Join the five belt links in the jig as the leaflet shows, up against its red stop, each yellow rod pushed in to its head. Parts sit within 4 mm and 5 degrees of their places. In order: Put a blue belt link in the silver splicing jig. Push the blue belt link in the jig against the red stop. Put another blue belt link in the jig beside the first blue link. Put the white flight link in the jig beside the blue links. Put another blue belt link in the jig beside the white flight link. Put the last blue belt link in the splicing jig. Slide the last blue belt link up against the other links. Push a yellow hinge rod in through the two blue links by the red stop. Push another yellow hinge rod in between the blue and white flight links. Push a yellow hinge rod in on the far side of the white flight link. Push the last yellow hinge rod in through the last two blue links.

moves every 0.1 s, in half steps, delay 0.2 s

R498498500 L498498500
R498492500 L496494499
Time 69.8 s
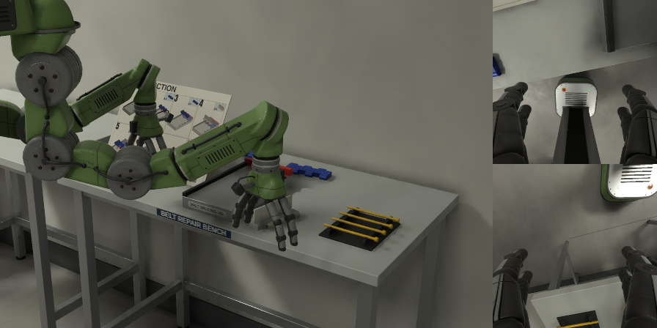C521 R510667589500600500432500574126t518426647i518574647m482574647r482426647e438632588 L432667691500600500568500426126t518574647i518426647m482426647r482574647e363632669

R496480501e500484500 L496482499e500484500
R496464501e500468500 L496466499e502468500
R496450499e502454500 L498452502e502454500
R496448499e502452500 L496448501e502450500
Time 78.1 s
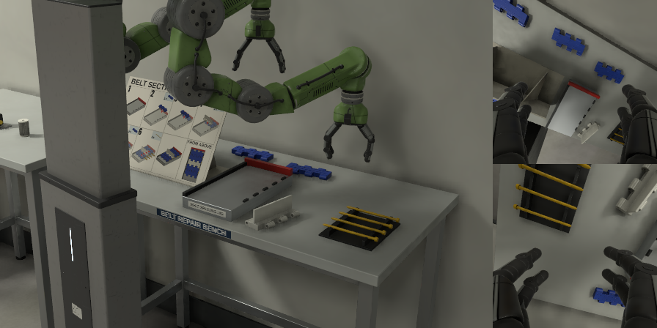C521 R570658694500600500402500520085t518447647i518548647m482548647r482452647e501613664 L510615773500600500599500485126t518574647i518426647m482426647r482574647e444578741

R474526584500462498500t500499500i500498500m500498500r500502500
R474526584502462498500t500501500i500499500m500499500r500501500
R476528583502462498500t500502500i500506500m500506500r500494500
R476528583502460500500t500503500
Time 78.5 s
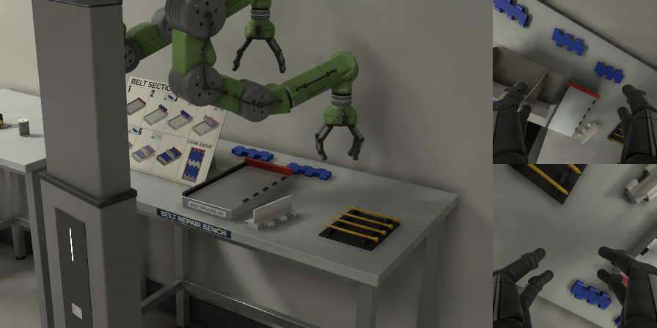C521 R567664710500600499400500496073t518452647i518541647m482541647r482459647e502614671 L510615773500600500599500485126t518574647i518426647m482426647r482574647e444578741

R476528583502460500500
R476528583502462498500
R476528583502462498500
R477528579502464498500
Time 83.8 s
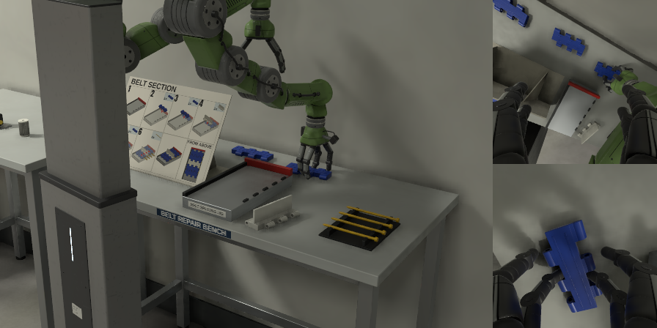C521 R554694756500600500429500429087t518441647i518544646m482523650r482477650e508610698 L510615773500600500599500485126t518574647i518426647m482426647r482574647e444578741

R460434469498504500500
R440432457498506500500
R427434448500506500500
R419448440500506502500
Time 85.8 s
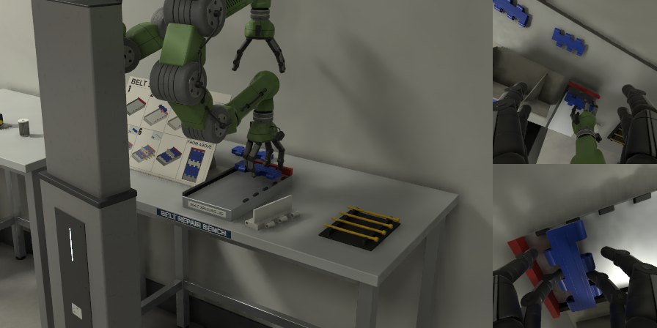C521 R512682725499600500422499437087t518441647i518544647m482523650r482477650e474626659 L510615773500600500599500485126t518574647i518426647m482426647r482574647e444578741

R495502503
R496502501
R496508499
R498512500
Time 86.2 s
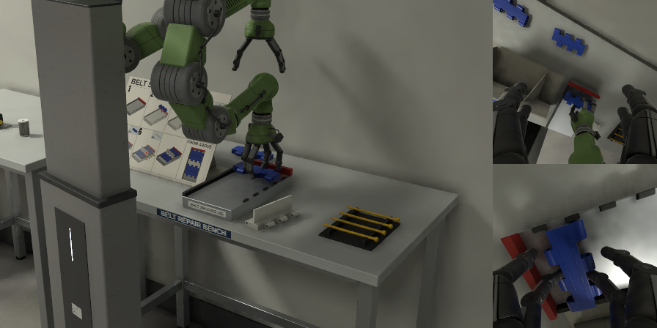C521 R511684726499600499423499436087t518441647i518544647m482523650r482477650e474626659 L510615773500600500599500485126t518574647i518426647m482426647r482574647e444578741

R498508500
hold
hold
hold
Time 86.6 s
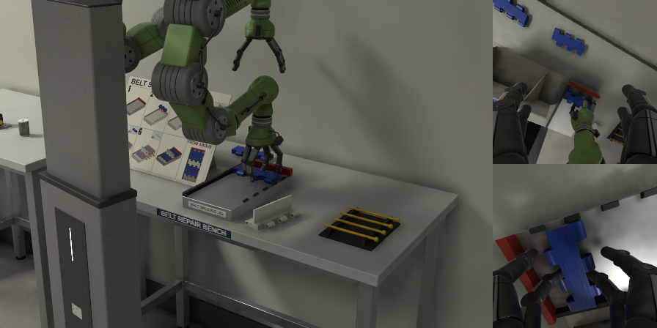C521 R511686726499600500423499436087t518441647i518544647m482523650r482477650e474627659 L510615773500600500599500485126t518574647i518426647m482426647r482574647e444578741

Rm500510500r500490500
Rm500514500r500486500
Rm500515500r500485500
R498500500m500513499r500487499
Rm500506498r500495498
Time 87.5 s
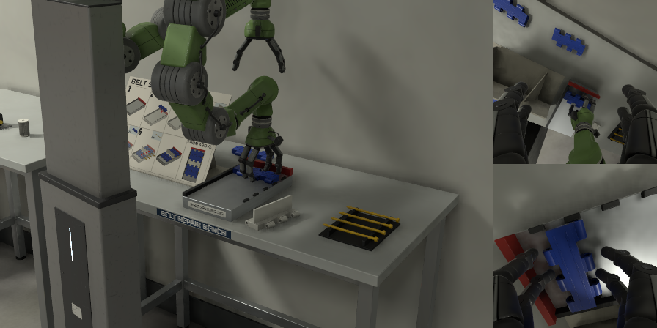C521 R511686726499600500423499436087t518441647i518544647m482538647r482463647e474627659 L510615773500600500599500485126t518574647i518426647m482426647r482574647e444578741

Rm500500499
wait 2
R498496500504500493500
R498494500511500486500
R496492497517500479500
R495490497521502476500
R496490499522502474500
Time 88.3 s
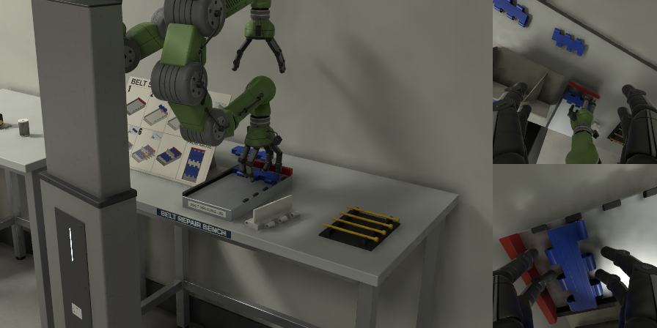C521 R511685726504600503423505436087t518441647i518544647m482538646r482463647e472628656 L510615773500600500599500485126t518574647i518426647m482426647r482574647e444578741

R499492504519502475500
R507494516514500484500
R513496527
R514498530
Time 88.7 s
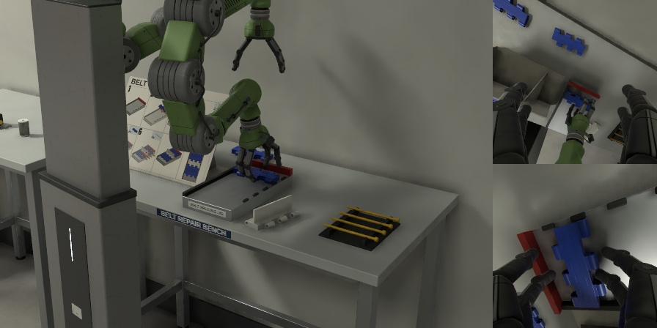C521 R511683726520597516425525439087t518441647i518544647m482538646r482463647e467630646 L510615773500600500599500485126t518574647i518426647m482426647r482574647e444578741

R513500523
R511498517
R507498514
R502498509
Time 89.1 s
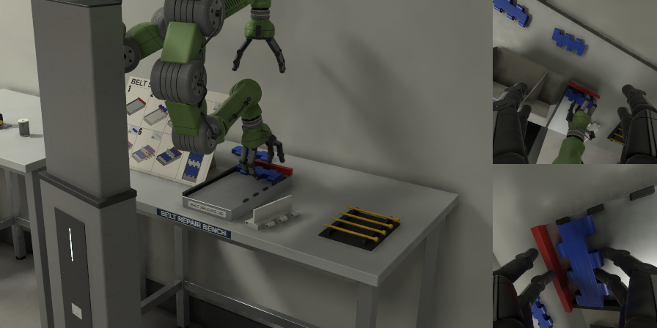C521 R515683732524595519426531440087t518441647i518544646m482538646r482463647e469630650 L510615773500600500599500485126t518574647i518426647m482426647r482574647e445578741

hold
hold
hold
hold
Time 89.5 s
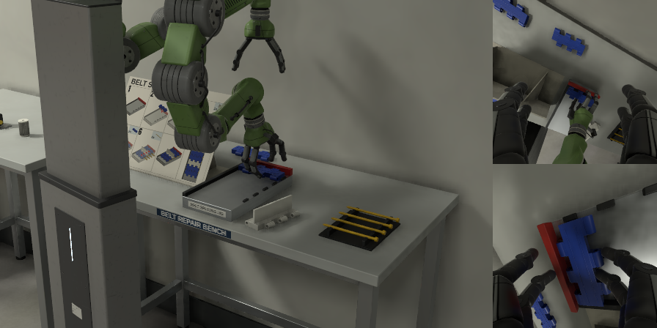C521 R516683734524595520427531440087t518441647i518545646m482538646r482463647e470630652 L510615773500600500599500485126t518574647i518426647m482426647r482574647e444578741

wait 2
R498500500
Ri500499501
hold
Ri500498501
Ri500498500
R499492496 L497508504500496500500t500494500i500506500m500506500r500494500
R499478485500502502500i500497499 L498530512500486500500t500489500i500511500m500511500r500489500
R513468468499508506500i500499499 L496556520500476500500t500488500i500512500m500512500r500488500e500538510
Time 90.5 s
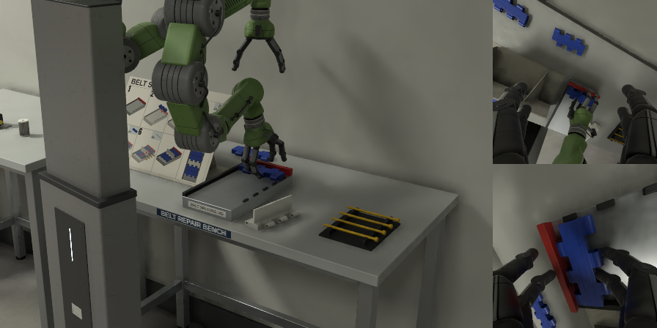C521 R516683734524595519426531440087t518441647i518544647m482538646r482463647e470630652 L510615773500600500599500485126t518574647i518426647m482426647r482574647e444578741

R535466448496516509500i500501499 L497576526500470500500t500491500i500511500m500511500r500489500e496544511
R553468432495520513500i500502500 L498588530500466498500t500494500i500511500m500511500r500489500e496552511
R563470423494524517500 L497592532500464498500t500495500i500511500m500511500r500489500
R565472416492524517500 L497596532500464498500t500495500i500511500m500511500r500489500
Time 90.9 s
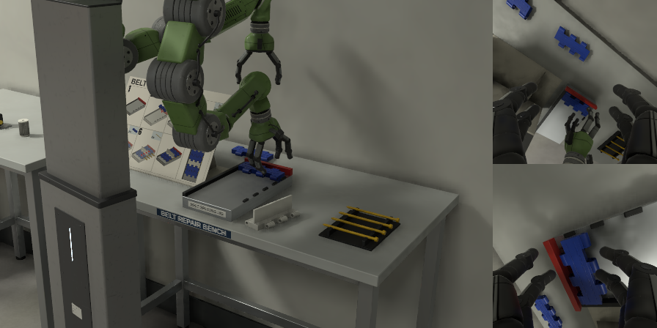C521 R521677726520597516421526445086t518441647i518543646m482538646r482463647e469629650 L510628778499600500600501503104t518560647i518441647m482441647r482559647e444585743

R563472413490526516500 L497594532500462498500t500493500i500504500m500504500r500496500
R562474411489526514500 L497596534502462498500t500492500i500504500m500504500r500496500
R562474411489526514500 L497594534502464498500t500492500i500504500m500504500r500496500
R558476410489526514500 L498584528500468498500t500499500i500508500m500508500r500492500
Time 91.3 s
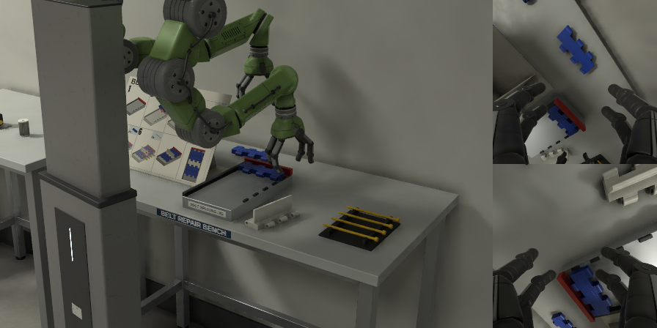C521 R534671708510599510410513460087t518441647i518544646m482538646r482463647e471626652 L510648785500600499595501530086t518553647i518451647m482451647r482549647e444597746

R556476410489526514500 L497564522500474498500t500488499i500525497m500525497r500475497
R555476405490526510500 L497542514502482498500t500499500i500500499m500500499r500500499
R551476402493526505500 L497518505t500499500i500494500m500494500r500506500
R547478402496526501500
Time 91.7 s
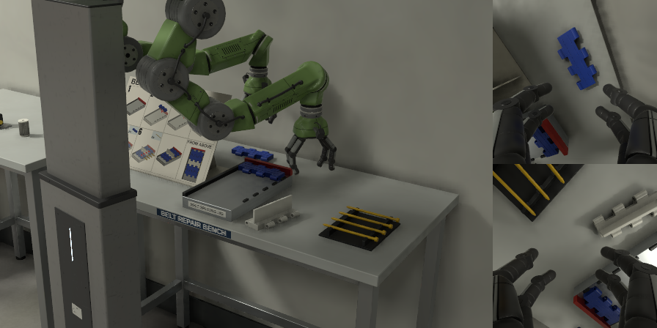C521 R546666689501600502403502477087t518441647i518544646m482538646r482463647e477622654 L510665791499600499587501550062t518543647i518466646m482466646r482534646e445605749

R544478399498526500500
R540478398498524500500
R536476397498524500500e525478487
R532476398498526500500
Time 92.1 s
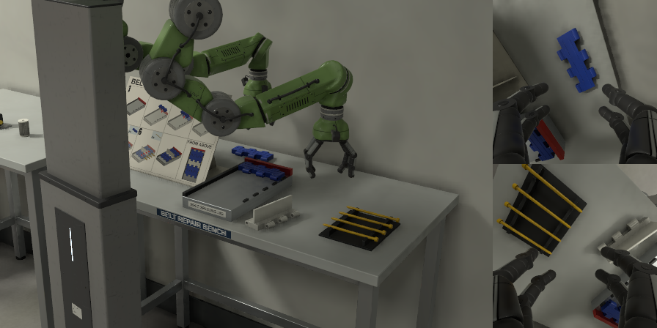C521 R556662668500600501400500495087t518441647i518544646m482538646r482463647e482618653 L510666791500600500586500551075t518546647i518455647m482455647r482545647e445607749

R528476396498526500500
R522476394498526500500
R516472395498526500500
R508470393496526499500
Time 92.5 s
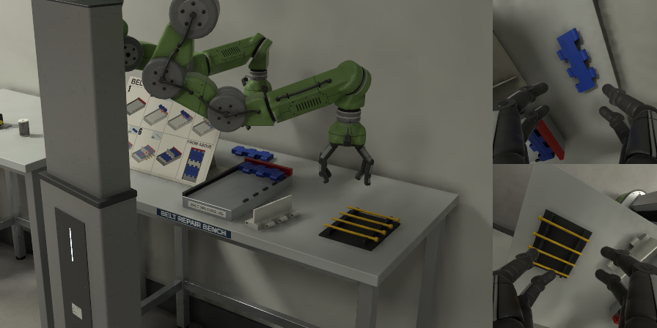C521 R562658649499600501401499511087t518441647i518544646m482538646r482463647e488614649 L510666791500600500586500551075t518546647i518455647m482455647r482545647e445606749

R504464395498526500500
R499462398498524500500
R498456403498524500500
R495456417498522500500
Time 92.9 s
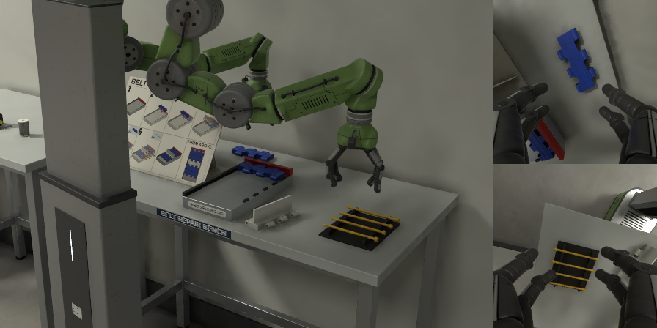C521 R565651624499600501405499532087t518441647i518544646m482538646r482463647e493610644 L510666791500600500586500551075t518546647i518455647m482455647r482545647e445606749

R496460434498518500500
R497470458498510500500
R497484483498504500500
R496494497
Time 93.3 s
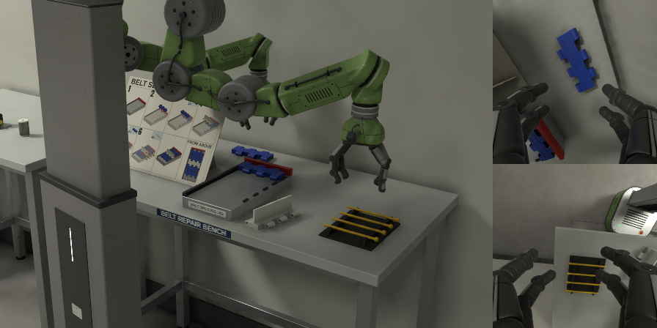C521 R565643608500600501411499546087t518441647i518544646m482538646r482463647e497604637 L510666791500600500586500551075t518546647i518455647m482455647r482545647e445606749

hold
hold
hold
hold
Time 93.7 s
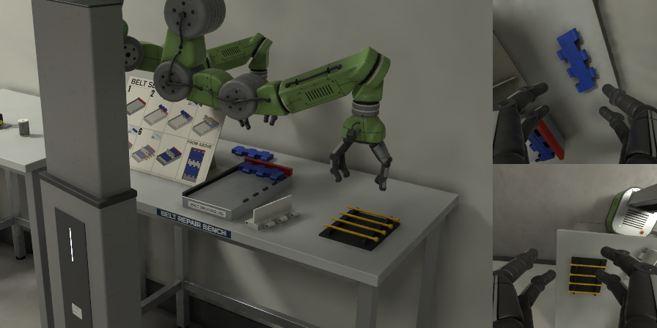C521 R565642607500600500411500546087t518441647i518544646m482538646r482463647e497603637 L510666791500600500586500551075t518546647i518455647m482455647r482545647e445606749

L498502500
hold
hold
hold
hold
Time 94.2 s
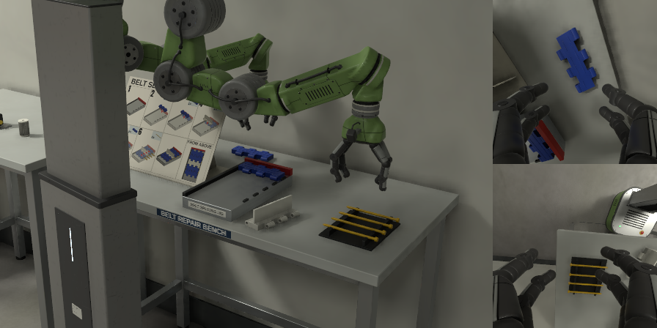C521 R565642607500600500411500546087t518441647i518544646m482538646r482463647e497603637 L510667791500600500586500551075t518546647i518455647m482455647r482545647e445606749

Le502488500
Le502474500
Le502466500
Le502464502
Le504462503
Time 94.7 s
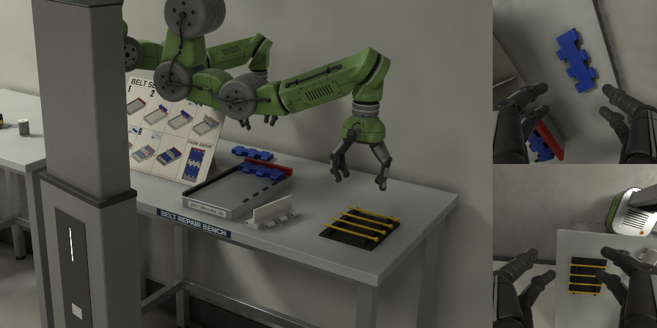C521 R565642607500600500411500546087t518441647i518544646m482538646r482463647e497603637 L510666791500600500586500551075t518546647i518455647m482455647r482545647e445604749

Le504460503
Le504464503
hold
hold
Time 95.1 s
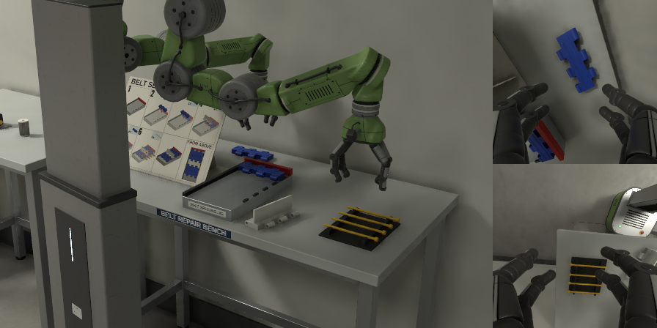C521 R565642607500600500411500546087t518441647i518544646m482538646r482463647e497603637 L510667791500600500586500551075t518546647i518455647m482455647r482545647e445596749

hold
L496520507500492500500
L497540514500484500500
L498554518500480500500
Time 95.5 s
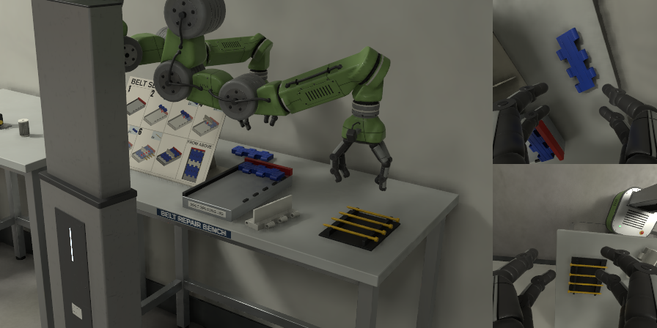C521 R565642607500600500411500546087t518441647i518544646m482538646r482463647e497603637 L510667791500600500586500552075t518546647i518455647m482455647r482545647e445594749

L500556520500480498500
L498550518500480498500
L498536512500484498500
L497520505
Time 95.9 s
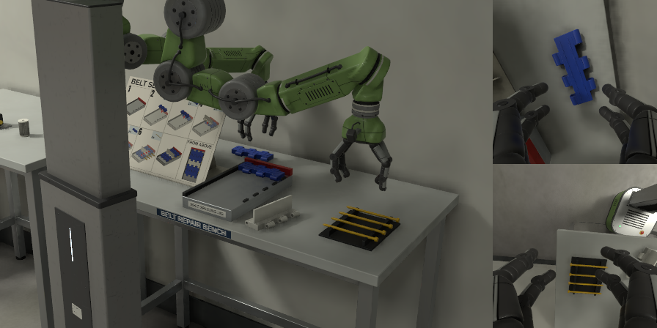C521 R565642607500600500411500546087t518441647i518544646m482538646r482463647e497603637 L510678795499600500577501563075t518546647i518455647m482455647r482545647e448597753

hold
hold
hold
Lt500492500i500508500m500501500r500510500
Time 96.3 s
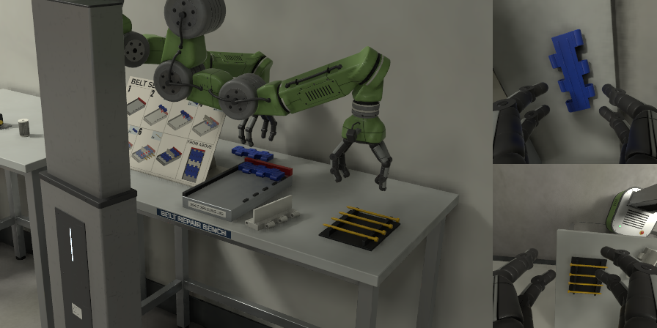C521 R565642607500600500411500546087t518441647i518544646m482538646r482463647e497603637 L510682796500600500574500567075t518546647i518455647m482455647r482545647e449599754

Lr500512500
Lr500511500
Lr500507500
hold
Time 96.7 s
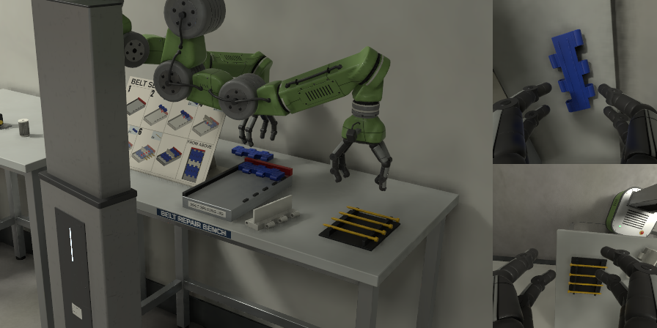C521 R565642607500600500411500546087t518441647i518544646m482538646r482463647e497603637 L510682796500600500574500567062t518539647i518461647m482455647r482554647e449599754

hold
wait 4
Le500506500
Le502498502
hold
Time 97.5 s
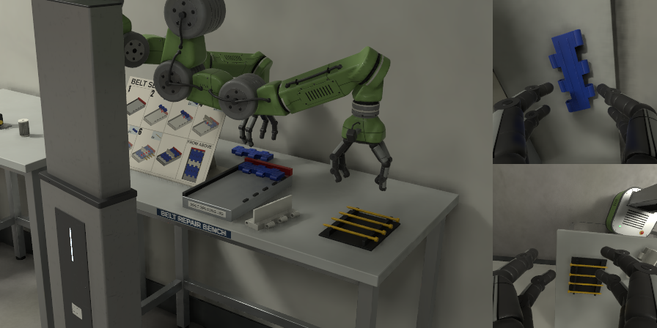C521 R565642607500600500411500546087t518441647i518544646m482538646r482463647e497603637 L510682796500600500574500567060t518538647i518462647m482455647r482559647e449599754

hold
hold
L496498501
hold
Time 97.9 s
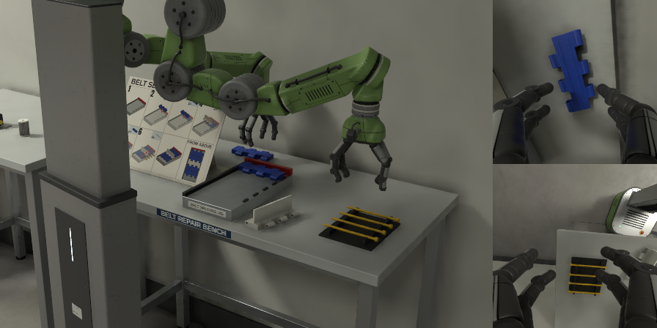C521 R565642607500600500411500546087t518441647i518544646m482538646r482463647e497603637 L510682796500600500574500567060t518538647i518462647m482455647r482559647e449599754

hold
Le504490503
Le507482504
Le509476506
